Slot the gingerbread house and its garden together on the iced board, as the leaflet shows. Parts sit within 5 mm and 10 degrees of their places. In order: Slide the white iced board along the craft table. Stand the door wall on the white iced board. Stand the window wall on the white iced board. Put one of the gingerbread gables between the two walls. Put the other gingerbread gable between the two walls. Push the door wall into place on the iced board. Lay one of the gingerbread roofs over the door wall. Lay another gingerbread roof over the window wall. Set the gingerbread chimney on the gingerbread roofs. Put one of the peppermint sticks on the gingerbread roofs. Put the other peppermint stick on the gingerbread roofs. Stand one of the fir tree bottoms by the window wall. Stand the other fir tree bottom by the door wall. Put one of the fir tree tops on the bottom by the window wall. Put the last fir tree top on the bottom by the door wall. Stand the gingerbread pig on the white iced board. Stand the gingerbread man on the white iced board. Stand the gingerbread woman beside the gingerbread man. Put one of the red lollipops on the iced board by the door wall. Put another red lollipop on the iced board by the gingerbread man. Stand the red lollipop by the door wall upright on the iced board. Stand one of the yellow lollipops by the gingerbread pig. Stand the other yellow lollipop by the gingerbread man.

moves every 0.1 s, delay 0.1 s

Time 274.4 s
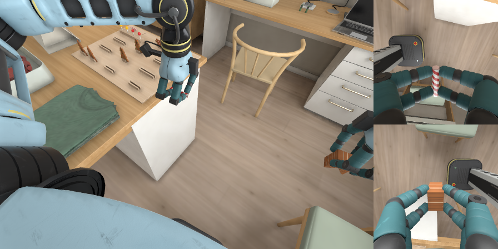C555 R584584290501600499454499411021t519482631i519518631m481518630r481482631e624542226 L495582333503600503544496590006t519511609i519489609m481489608r481511609e420530323 E527555

B458521474
B461520476
B464518478
B467517479
B469515481
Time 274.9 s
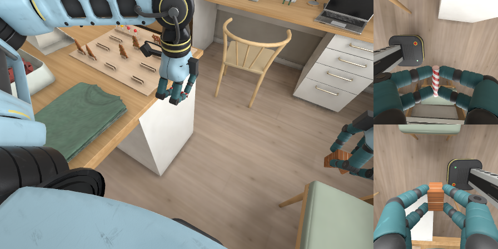C555 R584584290501600499454499411021t519482631i519518631m481518630r481482631e623542225 L495582333503600503544496590006t519511609i519489609m481489608r481511609e419530322 E527555

B473514484
B476512486
Lt500497498 B479510487
B482508489
B486507491
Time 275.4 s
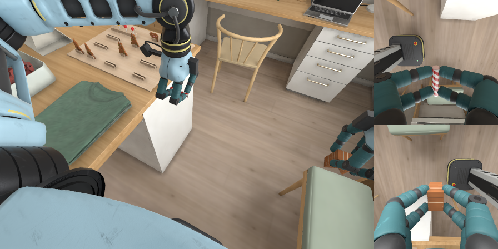C555 R584584290501600499454499411021t519482631i519518631m481518630r481482631e623542224 L495582333503600502544496590006t519511609i519489609m481489609r481511609e419530322 E527555

B490505494
B493504496
hold
B498502499
B496505500
